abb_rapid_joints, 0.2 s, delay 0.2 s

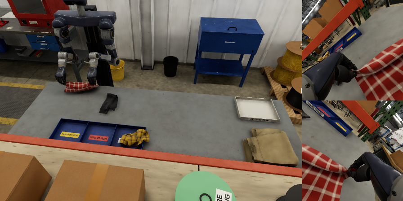R joints 34 -3 -49 125 -12 -78 11, 430 -133 91, 17 0 -99, 99 1 17, 0, tips 16 39 125, 21 52 126, 5 51 126, -13 47 122, -27 49 110. L joints -4 -2 -20 126 -18 -80 20, 418 112 93, 17 0 -98, -98 -1 -17, 0, tips 14 -38 124, 22 -52 126, 2 -49 125, -12 -47 122, -27 -79 110. Torso joints 592. Base. Camera 1684 790 1183, -71 -9 -70, -11 99 -2
T_ROB_R: MoveAbsJ [33.8,-2.6,-49.4,125.3,-12.4,-77.6,11.4], vmax, fine, tool0;
T_ROB_R: g_MoveTo 0.0;
T_ROB_R: Set_thumb [15.6,39.4,125.0];
T_ROB_R: Set_index [21.3,52.0,126.2];
T_ROB_R: Set_middle [5.5,50.8,125.7];
T_ROB_R: Set_ring [-12.5,46.7,121.8];
T_ROB_R: Set_little [-27.2,48.9,109.5];
T_ROB_L: MoveAbsJ [-3.8,-2.1,-19.9,126.1,-18.3,-80.0,19.7], vmax, fine, tool0;
T_ROB_L: g_MoveTo 0.0;
T_ROB_L: Set_thumb [14.3,-38.2,124.4];
T_ROB_L: Set_index [22.3,-51.9,126.2];
T_ROB_L: Set_middle [1.8,-49.1,124.9];
T_ROB_L: Set_ring [-12.3,-46.5,121.9];
T_ROB_L: Set_little [-27.1,-79.2,109.6];
Set_torso [591.8];
Set_base [0.0,0.0,0.0];

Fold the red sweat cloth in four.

T_ROB_R: MoveAbsJ [32.5,6.0,-49.8,123.1,-9.9,-78.3,16.8], vmax, fine, tool0;
T_ROB_R: Set_thumb [21.4,83.4,98.5];
T_ROB_R: Set_index [18.5,25.9,113.1];
T_ROB_R: Set_middle [4.9,37.8,118.9];
T_ROB_R: Set_ring [-12.5,46.6,121.8];
T_ROB_R: Set_little [-27.2,49.3,109.5];
T_ROB_L: MoveAbsJ [-3.3,3.7,-19.2,124.1,-17.3,-79.8,19.0], vmax, fine, tool0;
T_ROB_L: Set_thumb [21.0,-79.8,100.1];
T_ROB_L: Set_index [17.6,-24.8,112.1];
T_ROB_L: Set_middle [5.5,-37.9,118.3];
T_ROB_L: Set_little [-27.0,-79.1,109.6];
Set_base [-0.1,0.2,0.0];
